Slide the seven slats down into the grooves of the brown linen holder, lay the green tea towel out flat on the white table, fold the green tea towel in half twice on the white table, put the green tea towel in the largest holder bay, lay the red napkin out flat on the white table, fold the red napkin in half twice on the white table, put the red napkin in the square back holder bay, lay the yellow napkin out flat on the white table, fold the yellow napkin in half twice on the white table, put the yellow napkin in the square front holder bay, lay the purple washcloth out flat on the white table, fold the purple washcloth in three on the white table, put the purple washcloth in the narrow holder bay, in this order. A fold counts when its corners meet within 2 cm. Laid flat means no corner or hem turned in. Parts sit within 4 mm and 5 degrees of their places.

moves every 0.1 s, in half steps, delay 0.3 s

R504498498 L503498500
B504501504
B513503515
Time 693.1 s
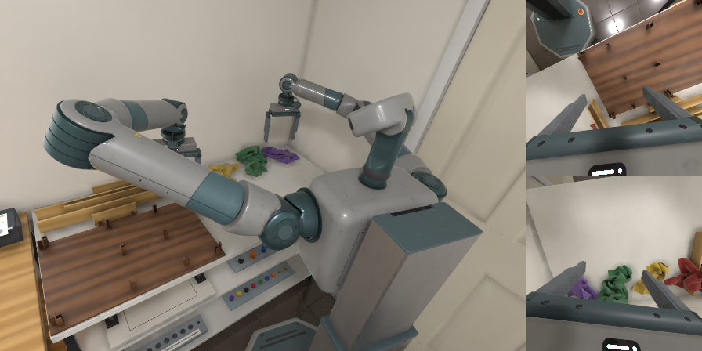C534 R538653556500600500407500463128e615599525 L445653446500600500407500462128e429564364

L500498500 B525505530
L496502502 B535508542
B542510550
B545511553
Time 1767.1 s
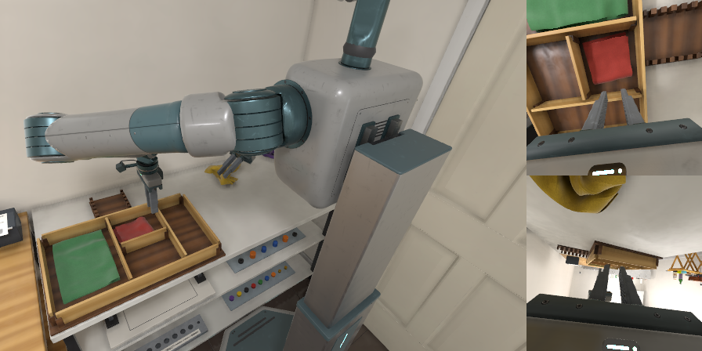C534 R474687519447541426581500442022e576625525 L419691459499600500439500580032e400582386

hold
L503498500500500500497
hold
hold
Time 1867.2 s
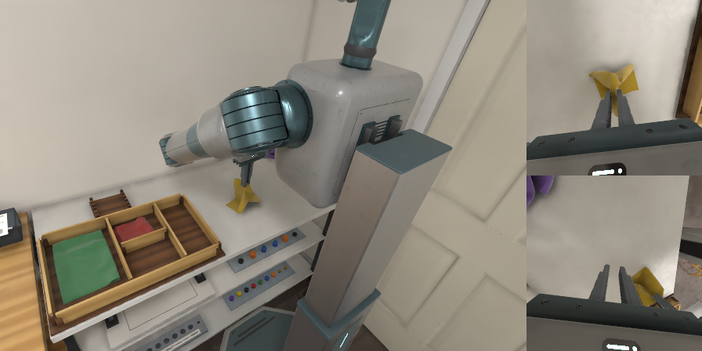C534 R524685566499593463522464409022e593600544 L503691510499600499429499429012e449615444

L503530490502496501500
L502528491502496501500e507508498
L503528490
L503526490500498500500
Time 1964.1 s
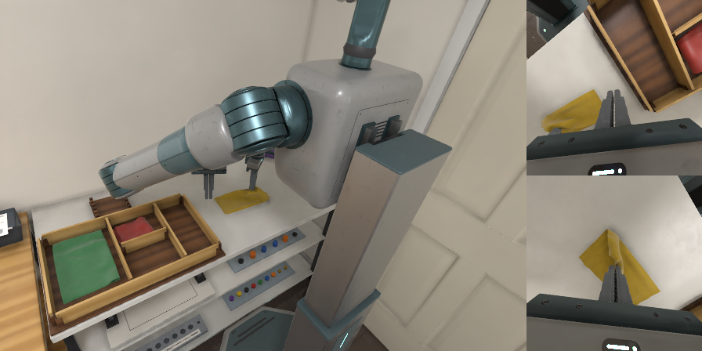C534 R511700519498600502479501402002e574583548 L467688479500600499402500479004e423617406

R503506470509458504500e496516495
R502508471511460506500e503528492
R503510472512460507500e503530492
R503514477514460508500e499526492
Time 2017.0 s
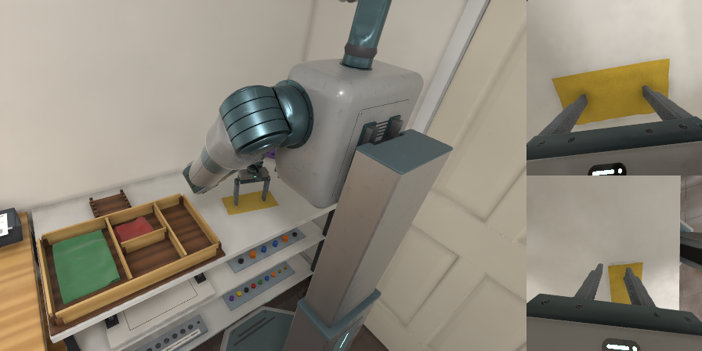C534 R541690539493599488522490403051e612570553 L510715511499600500407500463127e468633438

L505504471498528499500
L505502471498528499500
L505502471498528499500
L506502472500528500500
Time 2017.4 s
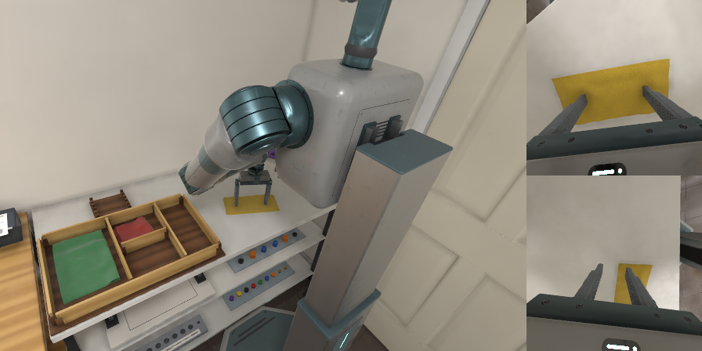C534 R541690539493599488522490403051e612570553 L511715507499600501403500476127e465633436

L506502472500528500500
L506502472500528500500
L505504474500528500500
L507504475500526500500
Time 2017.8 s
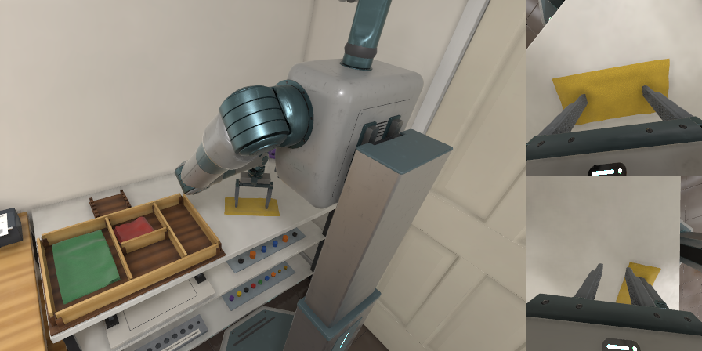C534 R541690539493599488522490403051e612570553 L513715503499600501400499494127e462632435

L504504478500520500500
L503504482498514499500
hold
hold
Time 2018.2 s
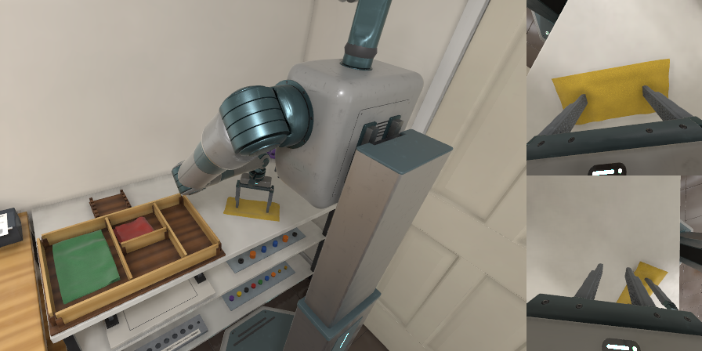C534 R541690539493599489522490403051e612570553 L514715499500600501400499510127e460632434

L500504493500502500500
hold
hold
hold
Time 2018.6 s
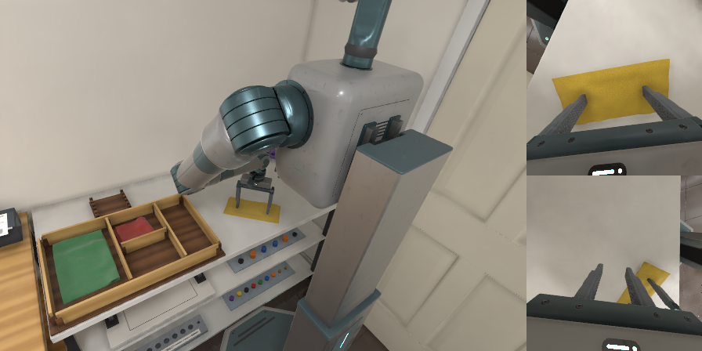C534 R541690539493599489522490403051e612570553 L514715498500600501401500514127e459632434

hold
R499498494502496501500 L500504493498504499500
R500500490503492502500 L503504490498508499500
R503504480505488504500 L505504484499514502500
R503508472506482502500e505518496 L506504479500520500500
R504508465508478503500e512528494 L507504475500524500500
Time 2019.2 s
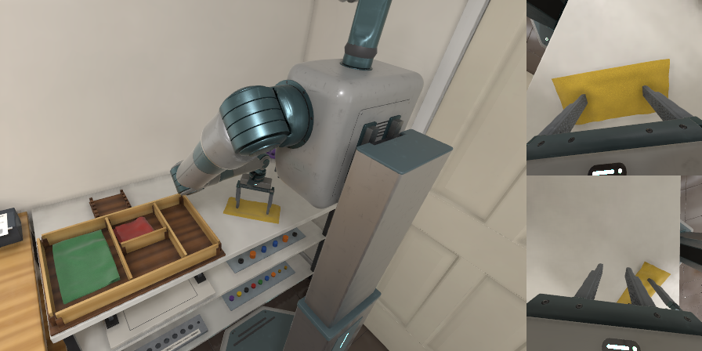C534 R541690539493599489522490403051e612570553 L514715498500600501401500515127e459632434

R505510464509476504500 L506504472500526500500
R504510462509474504500 L506504472497528500500
R505510464509474504500 L506506472497528500500
R504510462509474504500 L505504474497528500500
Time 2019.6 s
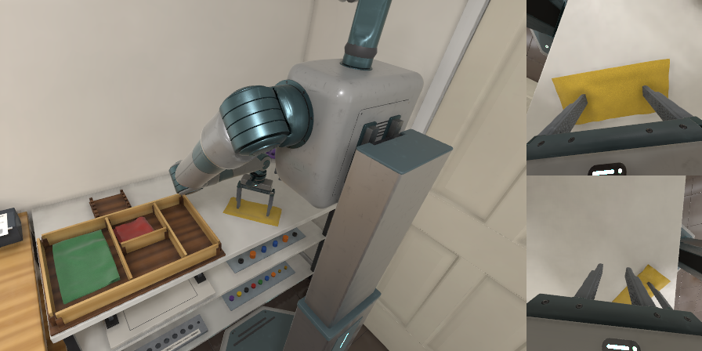C534 R542691535492599491531494405051e613572552 L515715496500600501403500525127e458631433

R505510461508474506500 L506504472500528500500
R505510461508476506500 L506504472500528500500
R504510462508476506500 L506504472500528500500e490490503
R503508460508480506500 L505504471499528502500
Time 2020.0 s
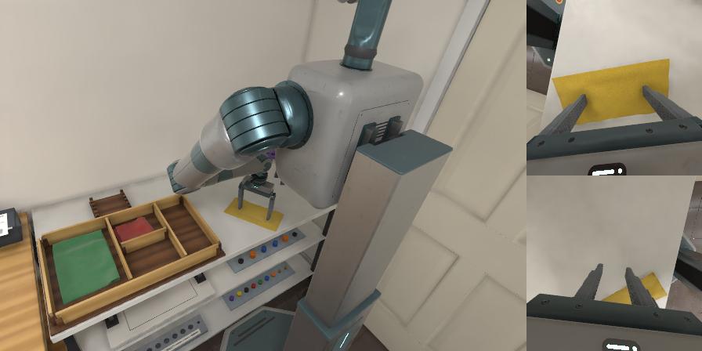C534 R543693529490599495545500411051e614575551 L516715492499600500408500540127e456631433

R503508457510482507500 L505504471499528502500
R506508452508488509500 L505504471499528502500
R507506448507494510500 L505506471500528500500
R508506446506498512500 L505506471500530500500
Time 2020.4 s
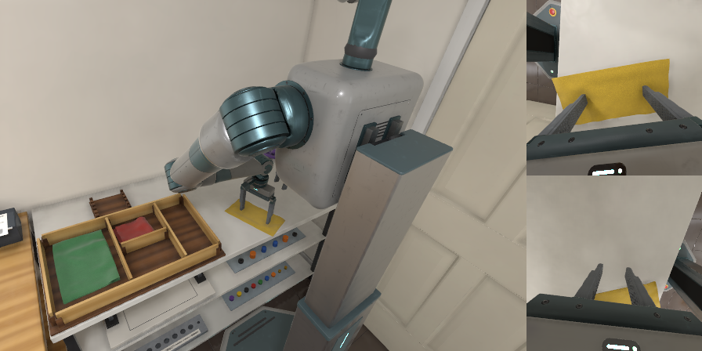C534 R543695523487599498557506418051e614578551 L517715488499600500416499554127e454630433

R508506446506500512500 L506506472500530500500
R508506446506500512500 L506506472499528502500
R508506446506498512500 L505506474499526502500
R510504444506498512500 L504506478500522500500
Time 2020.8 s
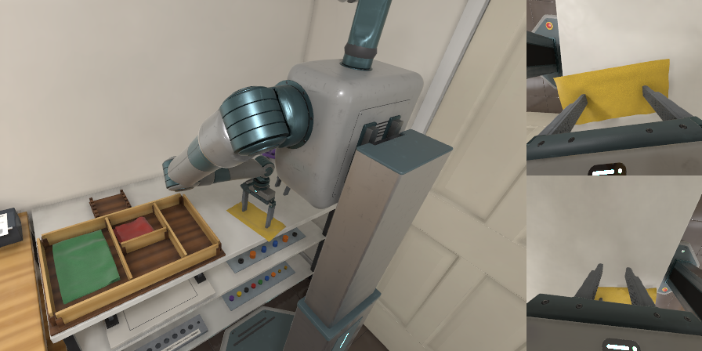C534 R544697516483599501561512422051e617583549 L518715484499600500424499565127e453629432

R510504444506498512500 L502504481500516500500
R510506444506500512500
R510506444506500512500e515538481
R510506444506500512500e514540478
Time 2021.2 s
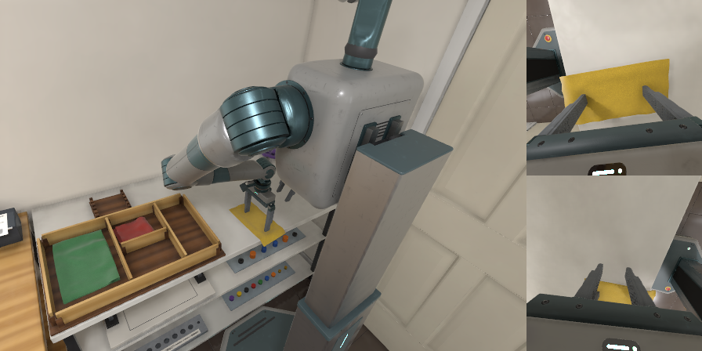C534 R546698507475597505560519423051e622590546 L519715480499600500436500577127e451628433

R510506444507498513500
R510508444507498513500
R511506446510498513500
R511506446509498514500
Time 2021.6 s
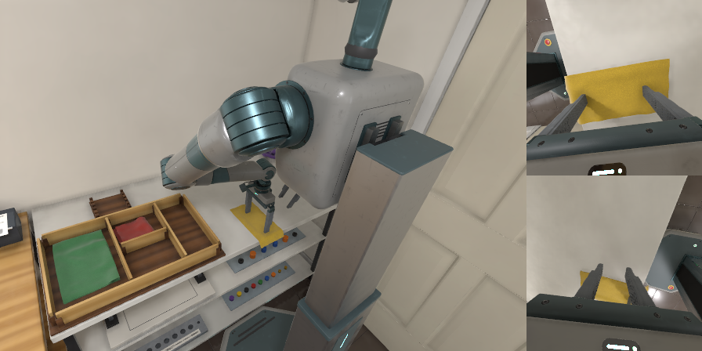C534 R548699498469595508559526423051e625597542 L519715479499600500439500579127e451628432

R511504446511498516500
R513504447511498516500
R511502446511496516500
R511504446511496516500e517542465
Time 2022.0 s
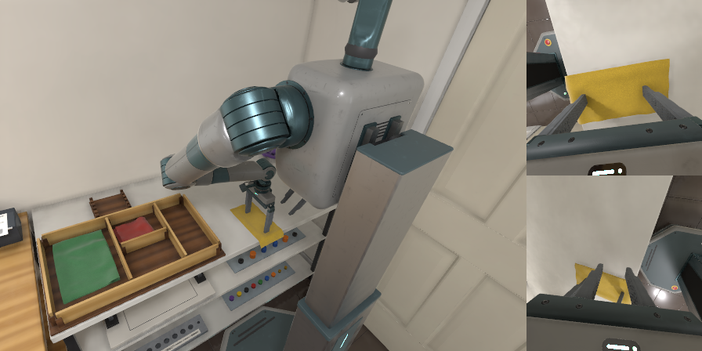C534 R550700489461591512558534426051e628605537 L519715479499600500439500579127e451628432

R511504446511498516500e512542464
R510504447509498514500e514540463
R509502452509498514500e515536464
R508502460507498510500
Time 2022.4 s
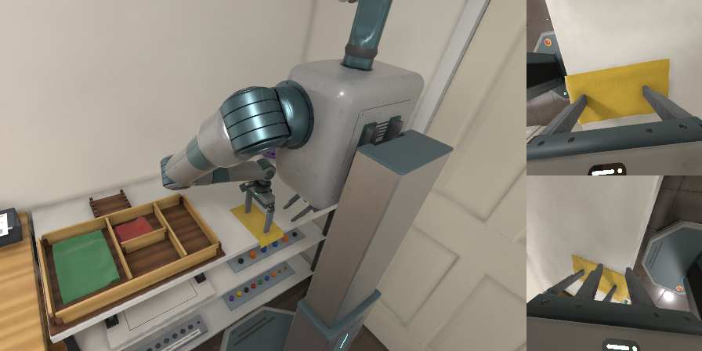C534 R552701481454587516556542428051e633613530 L519715479499600500439500579127e451628432

R507500470507498508500
R503500482
hold
hold
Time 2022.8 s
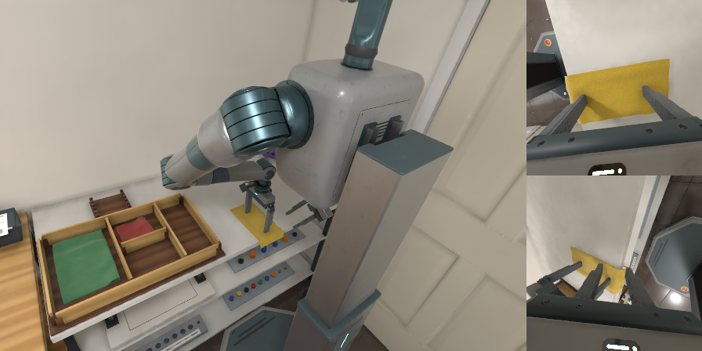C534 R554702473446582520552551432051e635619524 L519715479499600500439500579127e451627432

hold
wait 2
R500500497
hold
R498500499
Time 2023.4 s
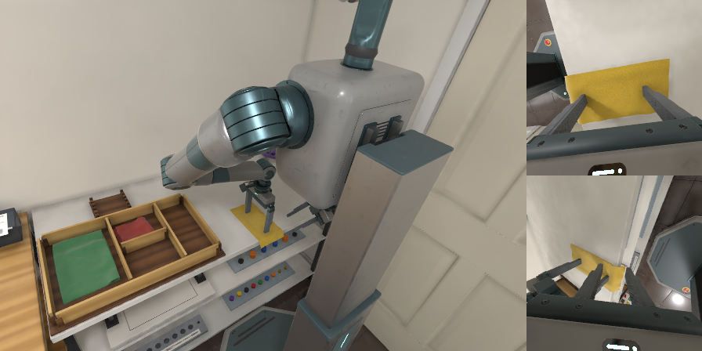C534 R554702471444580521552553433051e635621523 L519715479499600500439500579127e451627432

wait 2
R496502495502500504500
R494506491507498508506
R491514483513498515500
R485520476521496521504
R482524471525494527500
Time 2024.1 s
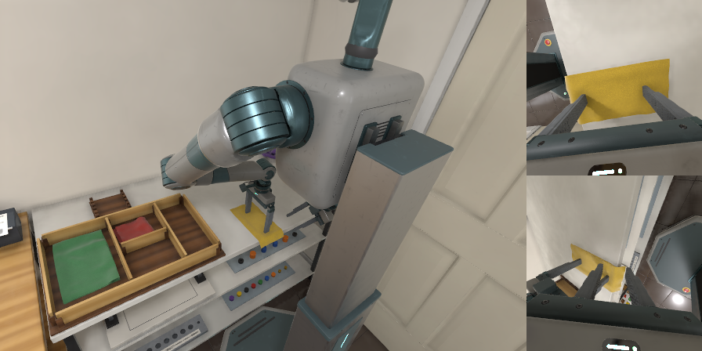C534 R554702471444580521552553433051e635621522 L519715479499600500439500579127e451627432

R479524469527494528500e488554446
R479526469527494528500e483552449
R478526473523494525500
R479528479520494523500
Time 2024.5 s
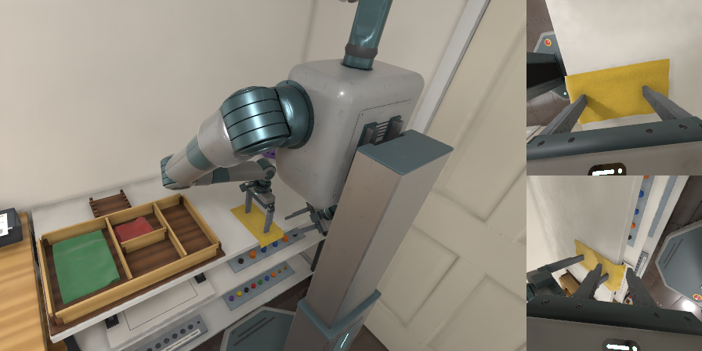C534 R552706468435571528546565440055e636627516 L519715479499600500439499579127e451627432

R478528486517496518500
R478528489515496514500
R479528494513496513500
R480524500510498510500
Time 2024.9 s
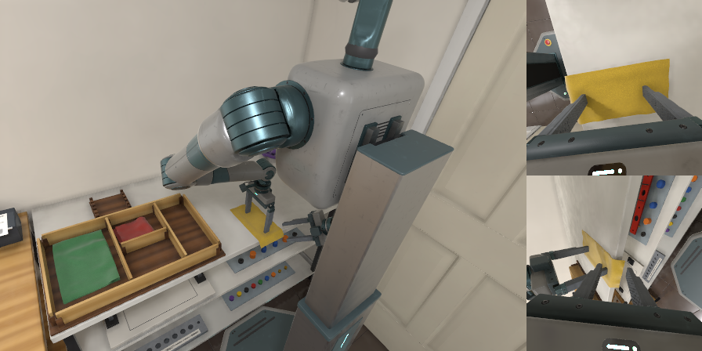C534 R548710464424556534537579452055e633636508 L519715479499600500439500579127e451627432

R481518505508498506500
R482510511
R485506516
R484502518500500500500
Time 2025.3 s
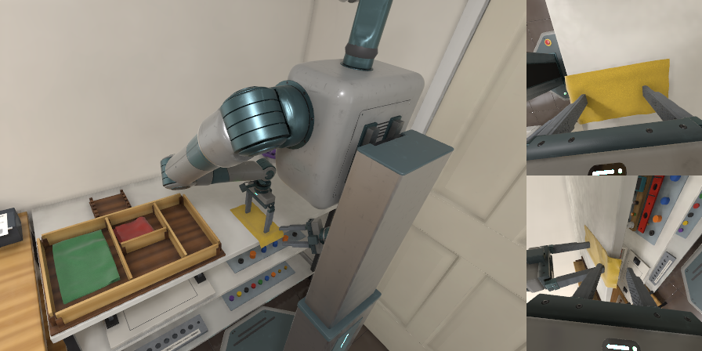C534 R545715463419546536531586459055e630640503 L519715479499600500439500579127e451627433

R485502519e486494515
R488500516
R490500510
R495500504
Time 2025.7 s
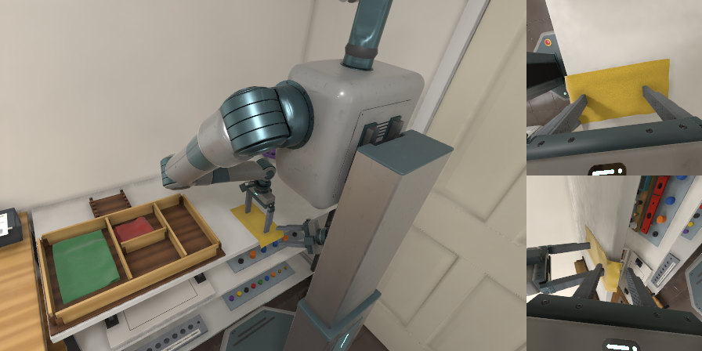C534 R542717465419545537530587461055e628641503 L519715479499600500439500579127e451627433

hold
hold
hold
hold
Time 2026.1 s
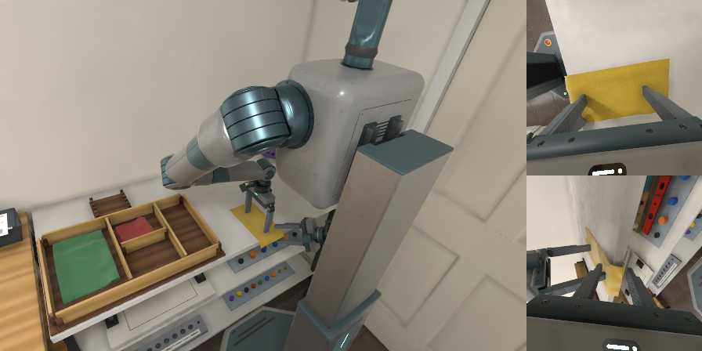C534 R540717467419545537530587461055e627640505 L519715479499600500439500579127e451627433

R498498499500500500503
R497498500
R496496502500500500493
hold
R496496499501500498490
R498496496
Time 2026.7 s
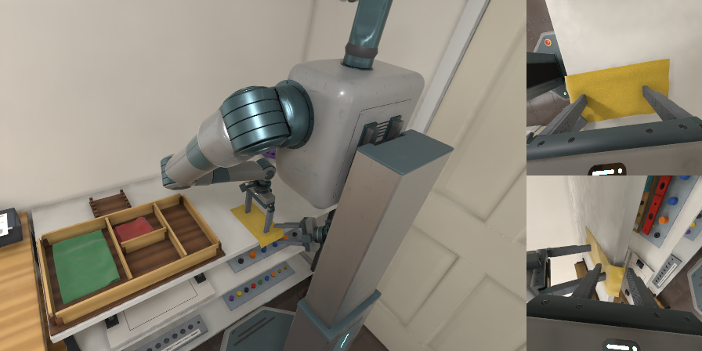C534 R540717468419545537530587460058e627640505 L519715479499600500439500579127e451627433

R500494493500500500496
R503492492
R504492491500500500495
R504490491
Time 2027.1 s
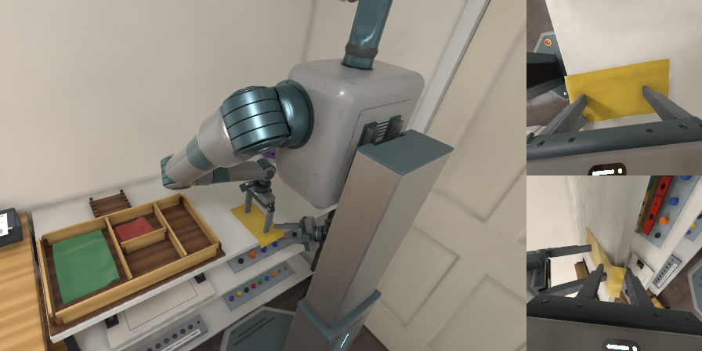C534 R540716468419545537530587461048e626640505 L519715479499600500439500579127e451627433

R503492492502500501496
R503492492
R505494494500500500496
R505494494
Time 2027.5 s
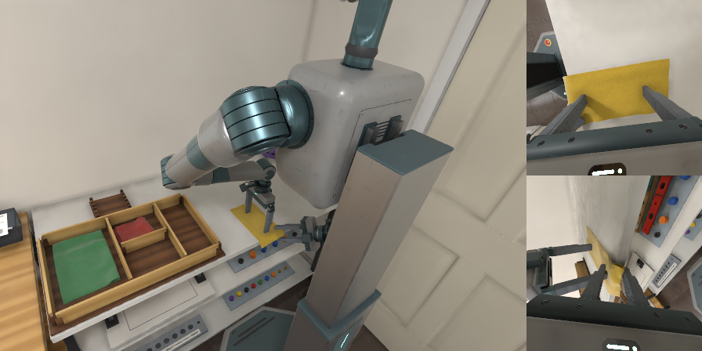C534 R540715467419545537531587460040e627640505 L519715479499600500439500579127e451627433

R505494494500500500497
R502494494
R501494496
hold
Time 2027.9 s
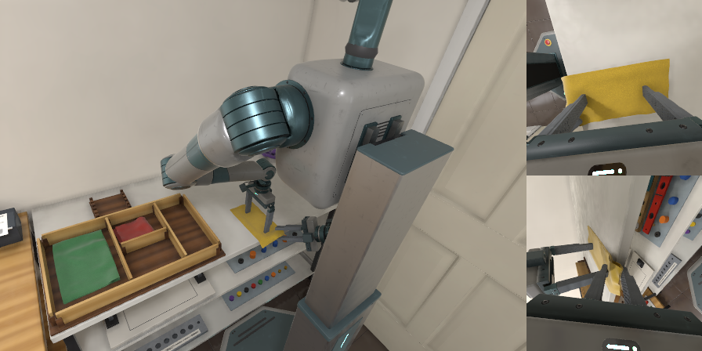C534 R541714466419545537530587460032e628640505 L519715479499600500439500579127e451627433

hold
hold
R500498497500500500503
hold
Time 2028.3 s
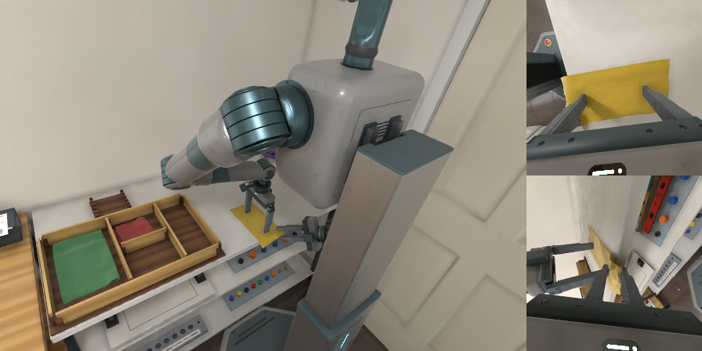C534 R541714466419545537530587460029e628640505 L519715479499600500439500579127e451627433

R500498497500500500495
hold
hold
hold
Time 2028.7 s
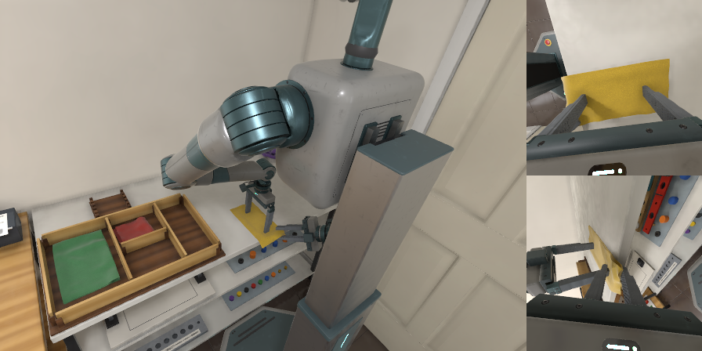C534 R541714466419545537530587460032e628640505 L519715479499600500439500579127e451627433

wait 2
R501498498
R502496497501500498503
hold
R502494494501498498492
hold
R501494496500500500495
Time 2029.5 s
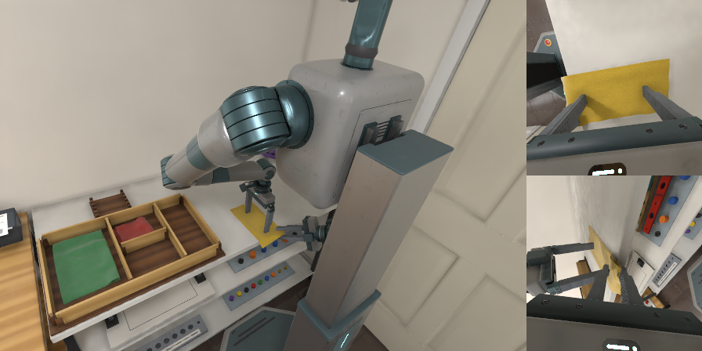C534 R541713466419545537530587460030e628639505 L519715479499600500439500579127e451627433

hold
R500496500
R500496500
R499496502
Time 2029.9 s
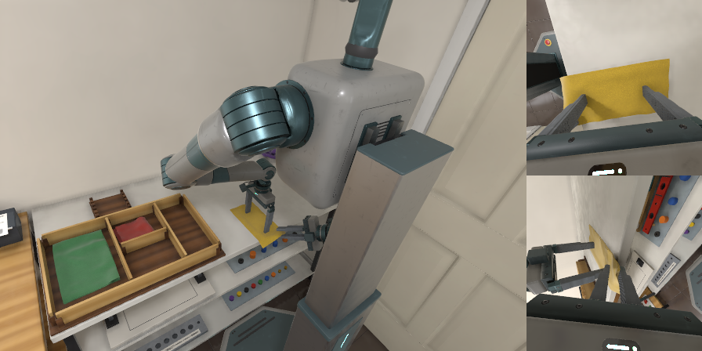C534 R542713465419545536531587461021e629639505 L519715479499600500439500579127e451627433

R497496500
R496498502500498500497
R496498502500498500507
R496498502
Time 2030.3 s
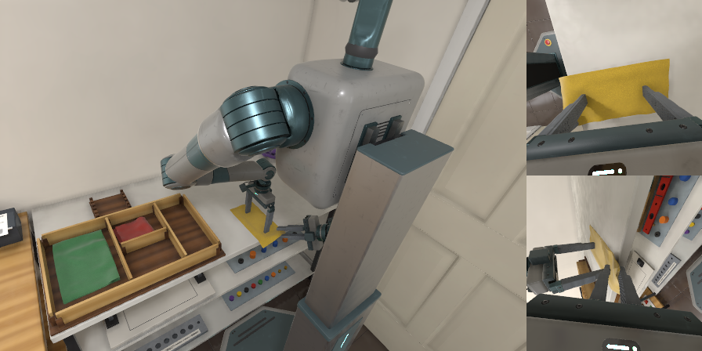C534 R542712465419545537531587461021e629639505 L519715479499600500439500579127e451627433

hold
R497498500
hold
hold
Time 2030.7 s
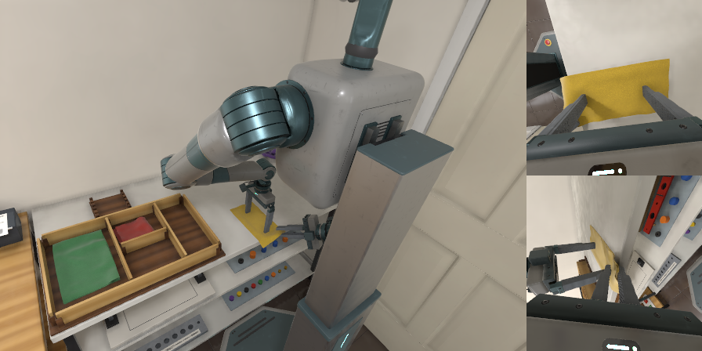C534 R541712466419546536531587461018e629638506 L519715479499600500439500579127e451627433

hold
R501500498502502501503
R500500497502502501495
R501502496
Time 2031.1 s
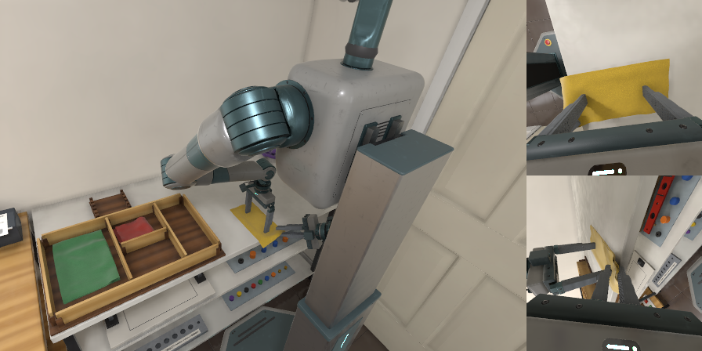C534 R541712466418545536531587461018e629638506 L519715479499600500439500579127e451627433

R499502494500500500497
R499504494500500500500
R499504494500500500497
R501502496e493504500
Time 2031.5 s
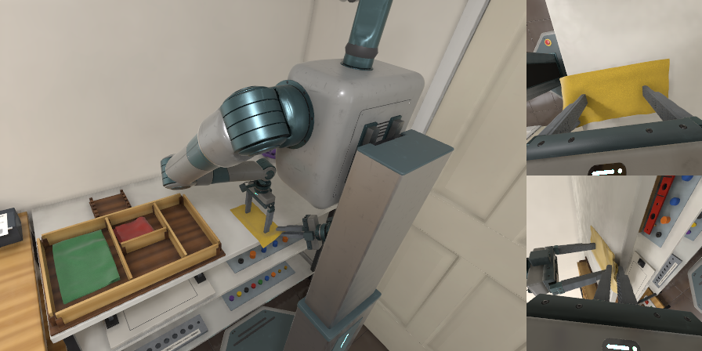C534 R541712466419545537530587461008e629639505 L519715479499600500439500579127e451627433

R501502496500500500504
R502502494
R502504494
hold
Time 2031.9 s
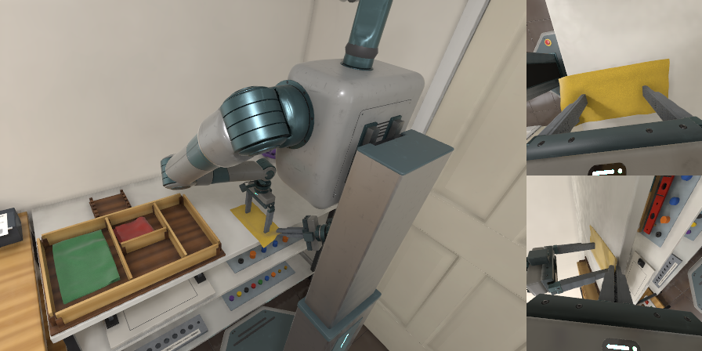C534 R541713466418545537530587461003e629639505 L519715479499600500439500579127e451627433

hold
R502504494498500499495
hold
hold
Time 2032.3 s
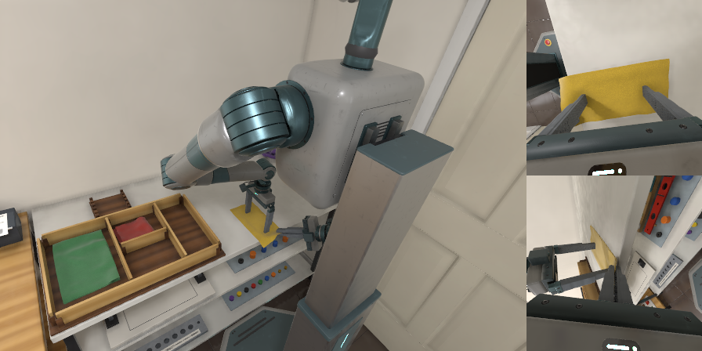C534 R541713466418544537529587461003e628640505 L519715479499600500439500579127e451627433

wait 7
L501500496
L499494494
L498482493
L496472492503502500490
L495464486508502499491
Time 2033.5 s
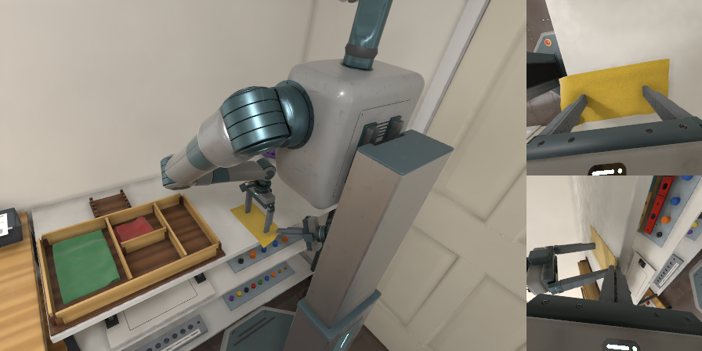C534 R541713466418544538529588461002e628640505 L519715479499600500439500579127e451627433

L493462477514502498484
L488464463521502499500
L485464453528502499481
L486468446532502497500
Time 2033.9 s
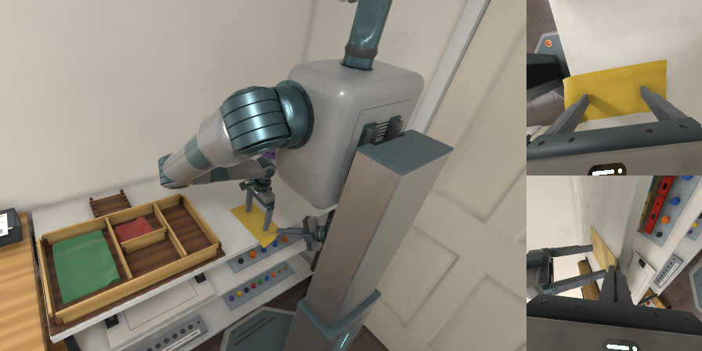C534 R541713466418544538529588461002e628640505 L519711478500600502440498580118e449626432

L487468445534502498488
L491474446536504500500
L498480443536504502491e476518429
L507490445536506505500
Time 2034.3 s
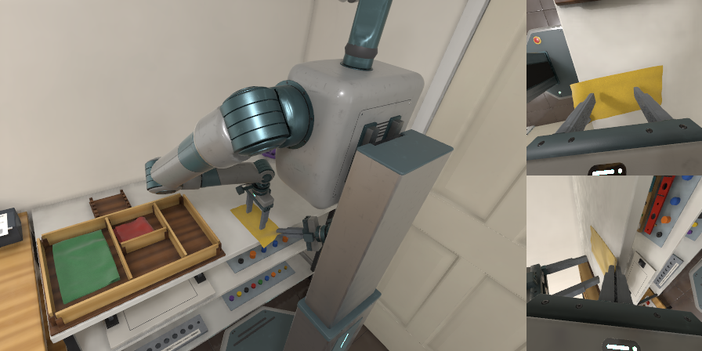C534 R541713466418544538529588461002e628640504 L517706472500599516441487579088e441627423

L515498444537506508492
L521504446539506512500
L522506444540506513494
L526508447540506513500
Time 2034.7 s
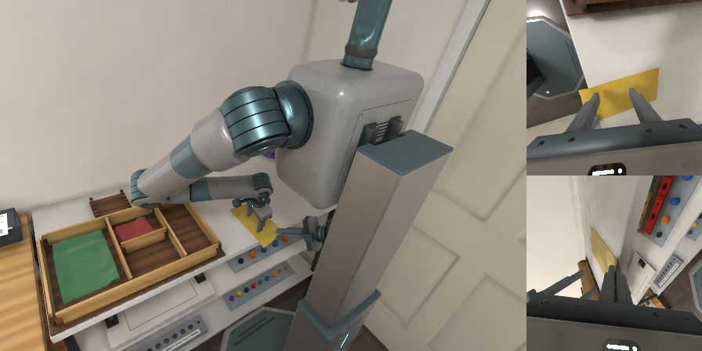C534 R541713466418544538529588461002e628640505 L516702463500593536443470576068e436630410

L525512451537506514500e535542438
L528518461537506514500e540540450
L530522470536506515497e547540458
L531526479535504517507e554544448
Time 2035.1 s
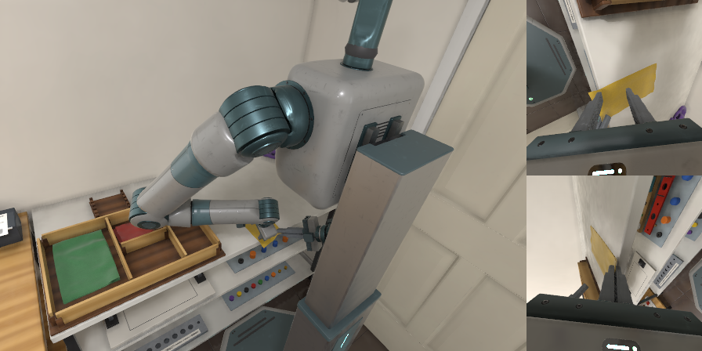C534 R541713466418544538529588461002e628640505 L519703455496584554448452571054e440638398

L531530483532504517500e558544441
L530532487531504516500e556538447
L528532493529506515500e552532449
L523530500525506514500e547526455
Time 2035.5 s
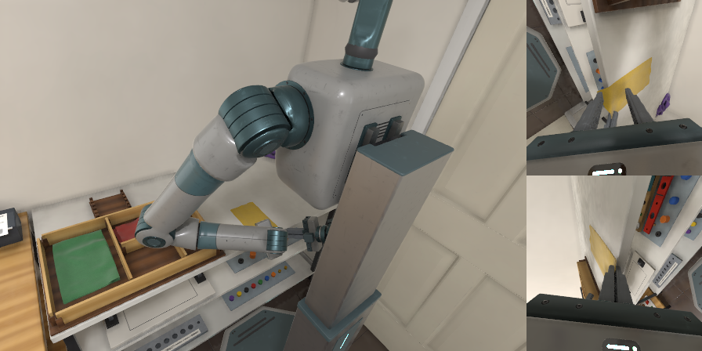C534 R541713465418544537530587461003e628640505 L524707448490569572456432559051e448645390

L517530508523506513500e540522468
L510526513518504509500e530514487
L503520515514504508500
L497512518
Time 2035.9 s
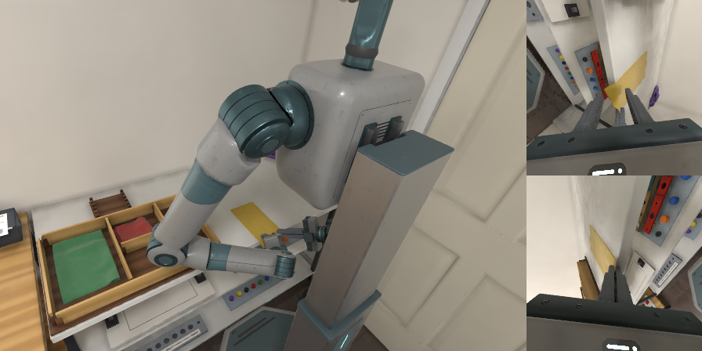C534 R541713465418544537530587461003e628640505 L529712448487554583464420547051e457651381

L490506520505502504500
L485504519
L485502519
R501500498 L487502513
